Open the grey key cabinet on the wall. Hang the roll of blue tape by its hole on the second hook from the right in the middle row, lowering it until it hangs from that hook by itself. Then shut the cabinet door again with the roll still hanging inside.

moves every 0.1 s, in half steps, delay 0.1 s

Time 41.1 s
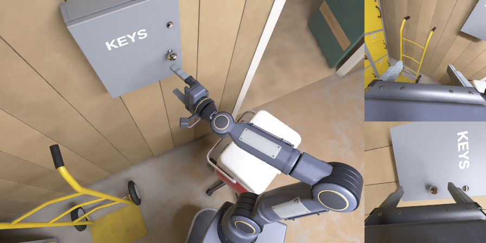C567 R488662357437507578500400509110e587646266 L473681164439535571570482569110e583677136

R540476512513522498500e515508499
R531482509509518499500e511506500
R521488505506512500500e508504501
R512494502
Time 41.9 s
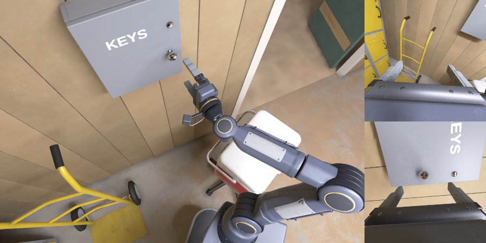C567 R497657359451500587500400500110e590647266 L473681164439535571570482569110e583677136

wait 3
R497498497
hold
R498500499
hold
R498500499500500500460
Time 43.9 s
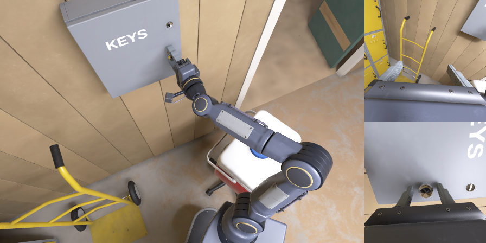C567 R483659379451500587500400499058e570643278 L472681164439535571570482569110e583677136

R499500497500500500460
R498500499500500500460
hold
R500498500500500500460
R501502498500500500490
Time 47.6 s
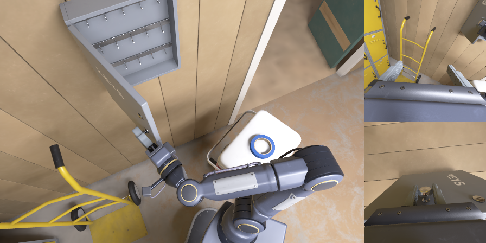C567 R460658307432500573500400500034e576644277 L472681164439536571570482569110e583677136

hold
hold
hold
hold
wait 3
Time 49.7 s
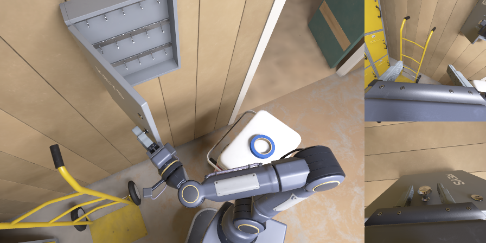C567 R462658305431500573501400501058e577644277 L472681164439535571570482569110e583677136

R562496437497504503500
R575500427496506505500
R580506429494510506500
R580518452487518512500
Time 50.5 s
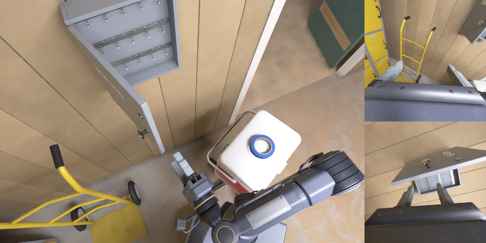C567 R490663289446503584518403514055e590649275 L473681164439535571570482569110e583677136

R552544533478528520500
R553544531478528520500
R551542531481528519500
R551542531481528519500
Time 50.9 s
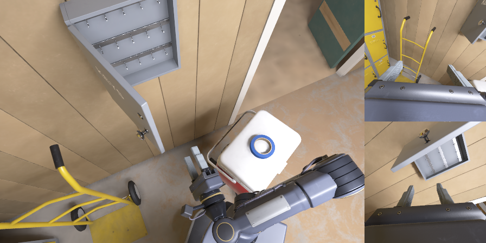C567 R501672296462509592535409524055e592650274 L473681164439535571570482569110e583677136

R551542531478528520500
R550544528478528520500
R550544528478528520500
R551544529478528520500
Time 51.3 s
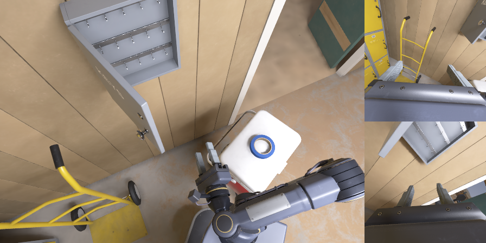C567 R511681302479519596552419527055e595651271 L473681164439535571570482569110e583677136

R552544527478528520500
R550544526480526521500
R550546526480526521500
R550546526478528520500
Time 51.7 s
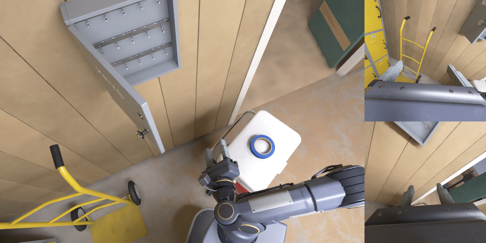C567 R522690307494531595568432527055e599653267 L473681164439535571570482569110e583677136

R548544525478528520500
R548546525478528520500
R548544525479526518500
R549544524479528518500
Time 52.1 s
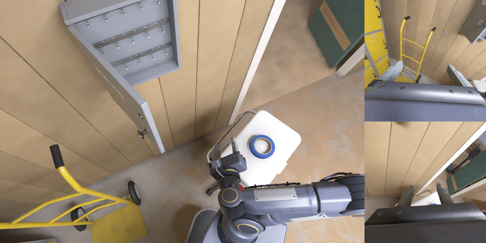C567 R533700313506545589582447521055e604656263 L473681164439535571570482569110e583677136

R547544523480526521500
R547544523480526521500
R549544524480528521500
R547544523478528520500
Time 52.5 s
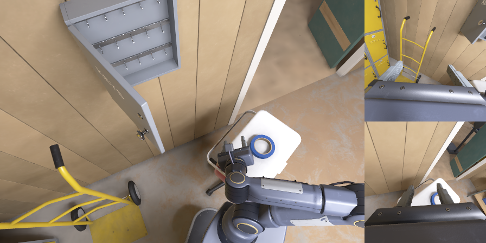C567 R543709318515559579592462512055e609659257 L473681164439535571570482569110e583677136

R545544522478526520500
R545544522480526521500e507510486
R547544523481528519500e506504489
R545544522481528519500
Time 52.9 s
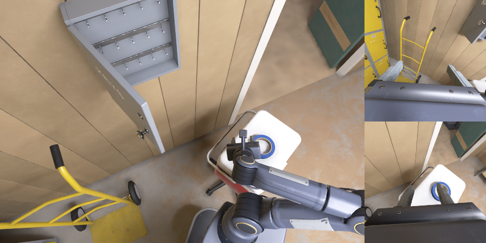C567 R552718322519573566597476498055e611661252 L473681164439535571570482569110e583677136

R543544522478528520500
R543546522478526520500
R543552522480526521500
R543564522481526519500
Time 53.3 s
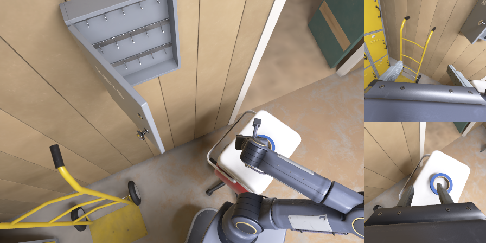C567 R562728327519585550598489481055e610661251 L473681164439535571570482569110e583677136

R541574521481526519500e488488523
R538582520481524517500e486488535
R533580516485520514500e485488542
R524564511490516509500
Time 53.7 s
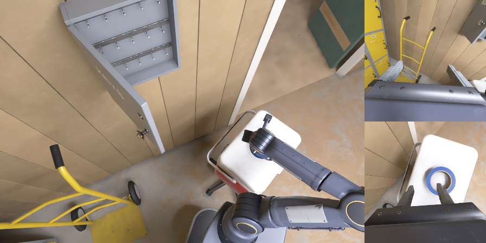C567 R571744331515593535594498465055e608658255 L473681164439535571570482569110e583677135

R514544507494510506500
R505520504497504503500
R500506500
R498500499
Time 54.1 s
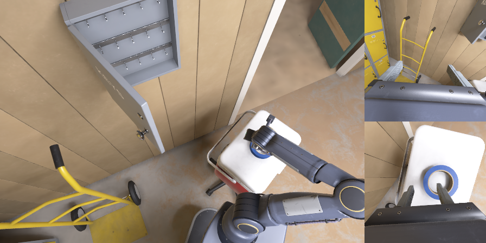C567 R574752333513595530591500459055e606656261 L473681164439535571570482569110e583677136

hold
R498502499
R499512502
R501524503
R501538504
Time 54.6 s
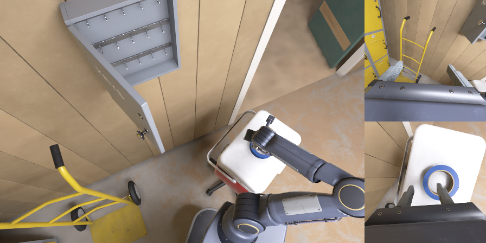C567 R574753333513595530591500460055e605656262 L473681164439535571570482569110e583677136

R502546505497500501500
R502548505e481496542
R504546506e483498543
R503540503e484500539
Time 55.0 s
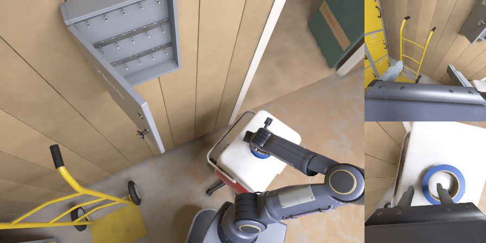C567 R575763334513595529591500460055e601654269 L473681164439535571570482569110e583677136

R501528503
L498500499
hold
hold
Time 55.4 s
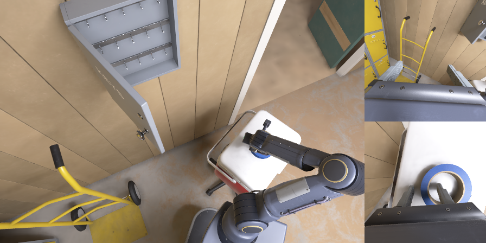C567 R575768334513595529591500460055e599655275 L473681164439535571570482569110e583677136

R500500500500500500460
R500500500500500500460
R498500499500500500460
hold
hold
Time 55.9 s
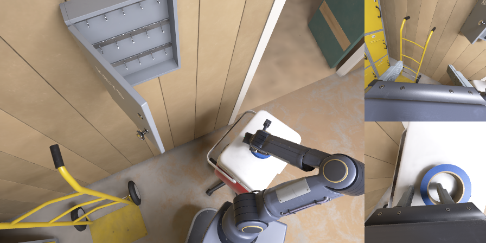C567 R575768334512595529591500460055e599655275 L473681164439535571570482569110e583677136

R498498499500500500460
R498498499500500500472
hold
hold
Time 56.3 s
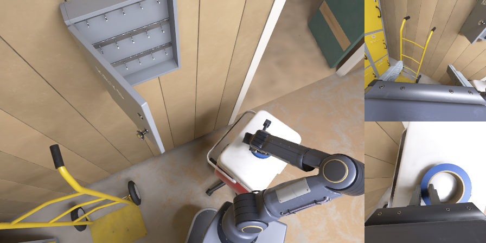C567 R575768334512595529591500460018e599655275 L473681164439535571570482569110e583677136

hold
hold
hold
R501482498503498499500
R501460496507496498500
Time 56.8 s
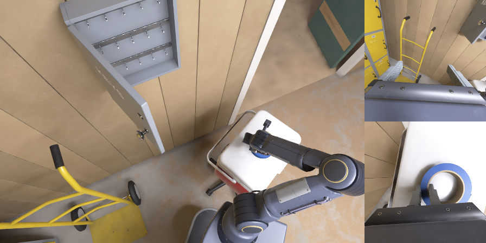C567 R575768334512595529591500460017e599655275 L473681164439535571570482569110e583677136

R500432494513492498500
R494414492518490498500e540516399
R487398495523486495500e547528396
R473390499527484495500e542534405
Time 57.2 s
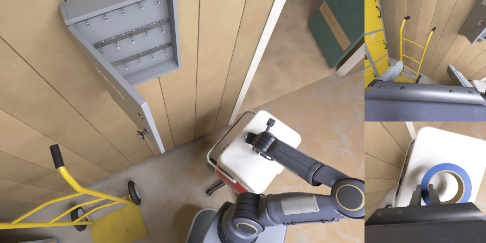C567 R575753333512591539594503465017e603655260 L473681164439535571570482569110e583677136

R456394506529482495500e528530433
R440400513529480495500e517522464
R425410520529480495500e505508491
R414416523531480496500e495496513
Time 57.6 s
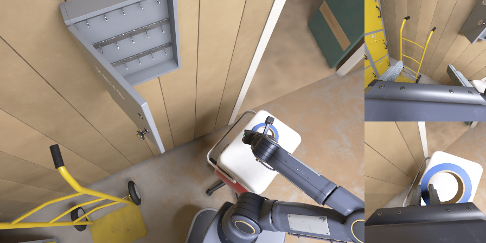C567 R565732335508581558598505479017e610660245 L473681164439535571570482570110e583677136

R409424525531480496500e486484527
R406426526532480494500e480478533
R406428526532480494500e474476538
R407428524531480496500
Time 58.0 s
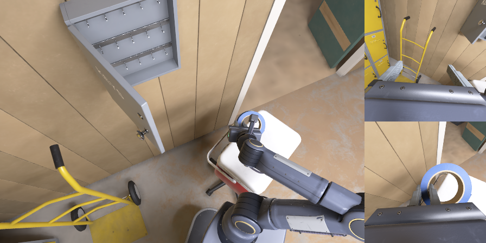C567 R547716340502566575600504493017e607658250 L473681164439535571570482569110e583677136

R407426524531480496500
R405426524531480496500
R403424523531480496500
R405426522531480496500
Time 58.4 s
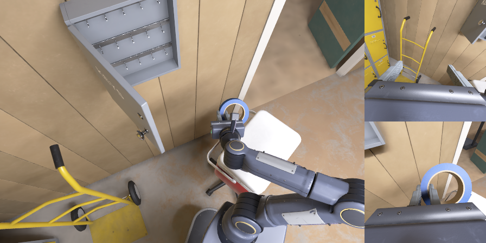C567 R528701345493549587600501508017e600652258 L473681164439535571570482569110e583677136

R405424522532480494500
R405426522534480495500
R406426520533480497500
R404424519531480496500
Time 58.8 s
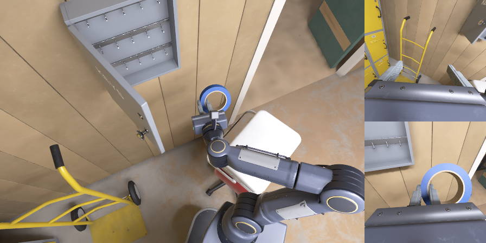C567 R509686349481529594598495521017e591647265 L473681164439535571570482569110e583677136

R407426518529480495500
R404426519532480494500
R405428524534480495500
R405430528531480496500
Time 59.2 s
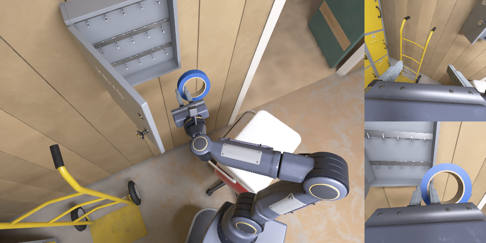C567 R490671353469509595594486532017e580644272 L473681164439535571570482569110e583677136

R408436538531480496500
R414444546529482495500
R420452552527484497500
R435464551522486497500
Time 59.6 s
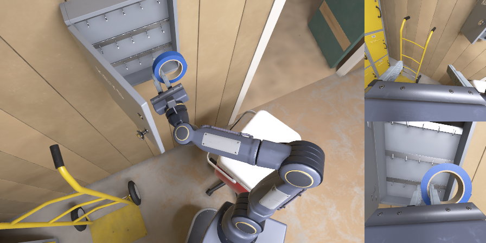C567 R471659361456491590588475541017e567642279 L472681164439535571570482569110e583677136

R452476545516490497500
R470484532511494500500
R488492515
R498496506
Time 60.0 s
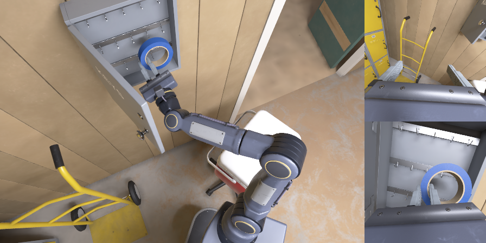C567 R461654369451483585585470543017e557643284 L472681164439535571570482569110e583677136

R502498501501500498500
hold
hold
hold
hold
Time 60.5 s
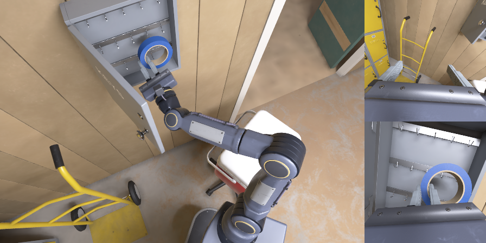C567 R461654370450483585585469543017e557643284 L472681164439535571570482569110e583677136

R501498498
R503498497
hold
R501498498
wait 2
R494502511
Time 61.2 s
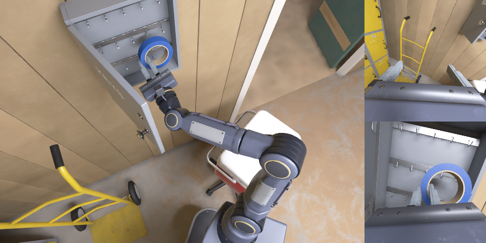C567 R462654370450483585585469543017e557643284 L472681164439535571570482569110e583677136

R489506524
R484508535498502499500
R483508536
R484506533
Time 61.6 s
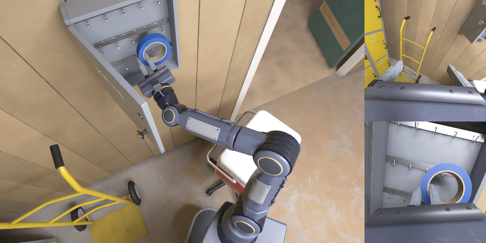C567 R459655375451484586585470543017e554643286 L472681164439535571570482569110e583677136

R489504526
R491500518
R493502514
R496502511
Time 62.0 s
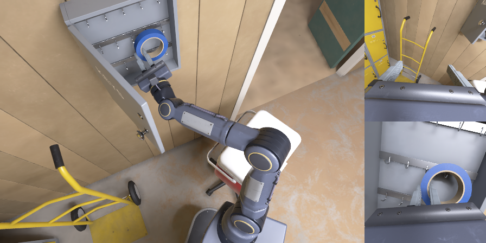C567 R457656380451484586585470543017e549644289 L472681164439535571570482569110e583677136

R497504509
R498504506
R499504502
R501502498
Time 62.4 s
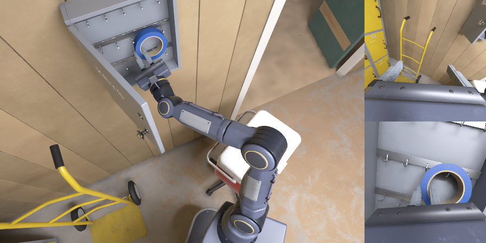C567 R456658382451484586585470543017e547645290 L472681164439535571570482569110e583677136

hold
hold
R499498497500500500523
hold
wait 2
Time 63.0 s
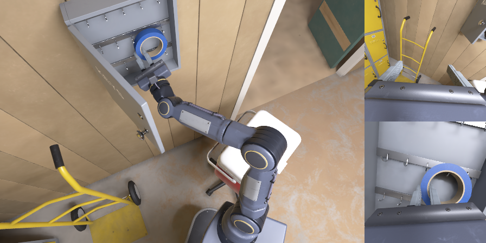C567 R456658382451484586585470543021e547645290 L472681164439536571570482569110e583677136

hold
hold
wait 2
R509500482
R517500464
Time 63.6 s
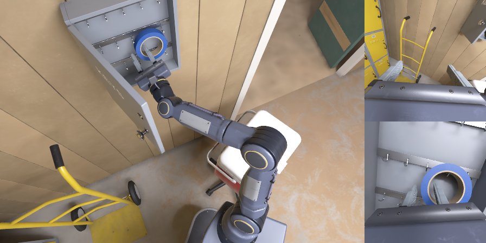C567 R456658382451484586585470543040e547645290 L472681164439536571570482569110e583677136

R533498437503500497500
R542496422505500491518
R553496409511498481500
R560498407516498472500
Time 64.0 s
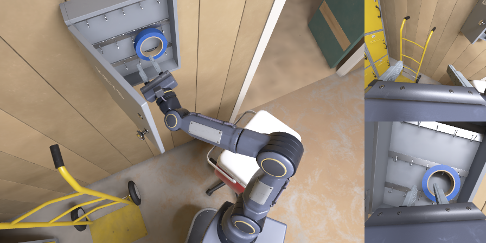C567 R463658369450484585584465542040e556643285 L472681164439536571570482569110e583677136

R564500404518498466500
R560500402518498466500
R555500398519496464500
R547498396521496465500
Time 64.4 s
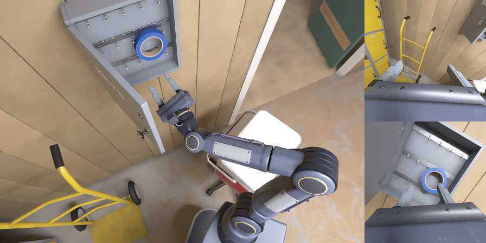C567 R475658349445485582572442538058e574643275 L473681164439536571570482569110e583677136

R540498393520496467500
R533500393518498468500
R533500389518498468500
R530498390518498468500
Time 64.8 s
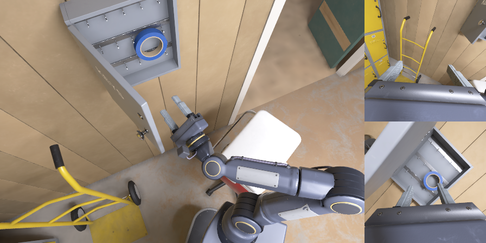C567 R484658327440487579556423530058e591648264 L473681164439535571570482569110e583677136

R528498391518496468500
R524498390518496468500
R512500398518496468500
R499500406519498464500
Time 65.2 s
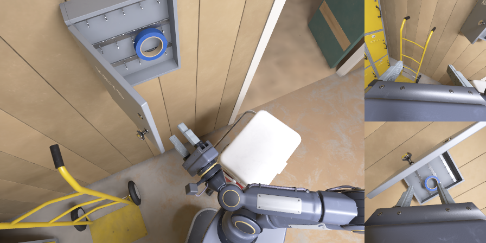C567 R490657305436491576537409520058e603655253 L473681164439535571570482569110e583677136

R476500424519496464500
R456500444518496466500
R433502468518496466500
R420504493517498470500
